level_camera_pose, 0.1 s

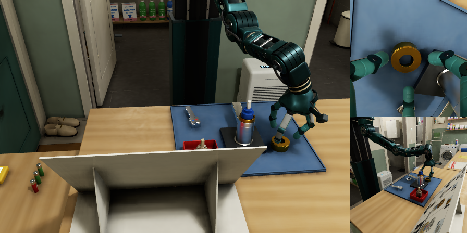R 323 600 753, -16 99 1, -98 -16 9, 66, tips 0 -41 152, 35 20 152, -36 21 152. Base. Camera 1546, 0 58 81, 100 0 0
R581650438484599501402484509066t500500500i500500500m500500500 B500500500

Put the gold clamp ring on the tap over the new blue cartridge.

R581654438484599501402484509065
